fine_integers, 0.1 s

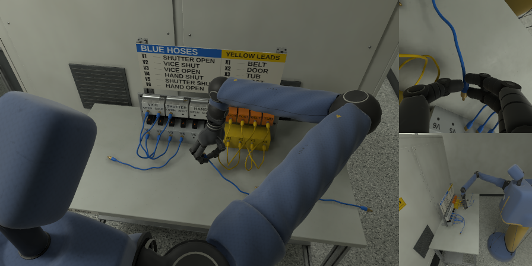R 719 -183 96, -8 14 -99, -54 83 16, 3, tips 0 -15 158, 15 8 160, -15 13 160. Base. Camera -105 -270 1073, 70 10 -71, 14 -99 0
71899,-18318,9629,8778,-29720,-2454,306,0,-1505,15780,1517,751,16021,-1517,1350,15965,0,0,0

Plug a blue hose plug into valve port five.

76043,-14523,8379,4138,-30980,-3293,0,0,211,14682,1517,-746,15031,-1517,-202,15122,21,1,1
